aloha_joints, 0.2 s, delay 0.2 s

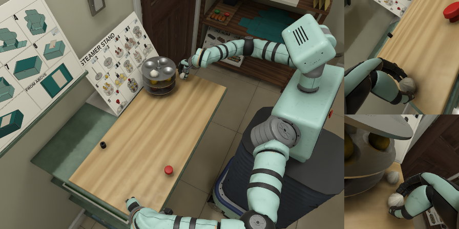R joints 83 26 -56 88 79 -126 142, 603 -18 885, 7 12 -99, 87 -49 0, 29, tips 12 19 104, 20 60 105, 5 61 105. L joints 130 134 -132 85 141 -62 -36, 357 636 884, 0 0 -100, -97 25 0, 29, tips 13 -19 105, 20 -61 106, 5 -61 105. Torso joints 168. Base. Camera 126 767 1795, 33 -49 -81, -81 -58 1
[2.263, 2.336, -2.305, 1.485, 2.459, -1.075, -0.636, 0.36, 0.013, -0.019, 0.105, 0.020, -0.061, 0.106, 0.005, -0.061, 0.105, 1.448, 0.461, -0.972, 1.542, 1.374, -2.201, 2.471, 0.37, 0.012, 0.019, 0.104, 0.020, 0.060, 0.105, 0.005, 0.061, 0.105, 0.168, 0.000, 0.000, 0.000]

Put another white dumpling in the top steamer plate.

[2.241, 2.337, -2.266, 1.510, 2.448, -1.082, -0.602, 0.15, 0.014, -0.029, 0.102, 0.019, -0.054, 0.104, 0.005, -0.054, 0.104, 1.459, 0.470, -0.964, 1.553, 1.401, -2.223, 2.482, 0.15, 0.014, 0.029, 0.102, 0.020, 0.054, 0.104, 0.005, 0.055, 0.104, 0.168, 0.000, 0.000, 0.000]
